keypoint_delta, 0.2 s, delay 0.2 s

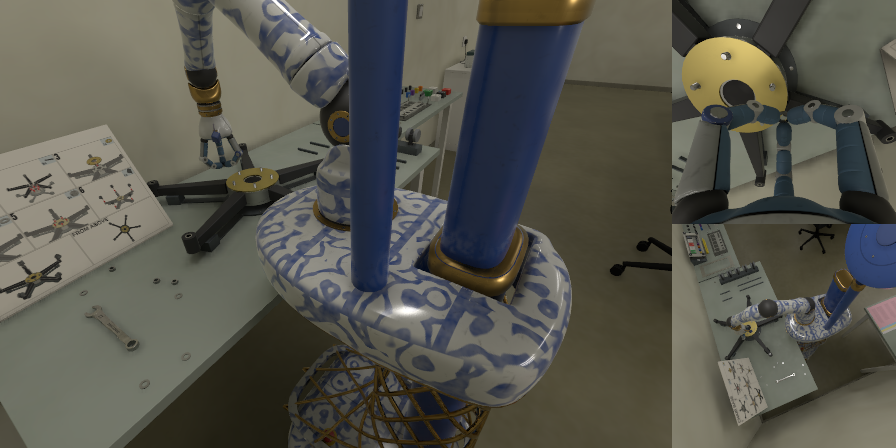R -335 390 882, 0 100 0, -98 0 18, 10, tips 0 -14 132, 11 6 132, -11 6 132. Base. Camera 1296, -2 56 83, 100 3 0

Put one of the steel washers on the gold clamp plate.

R518529556490499502509499498t500502498i496498497m503498497 B500500500
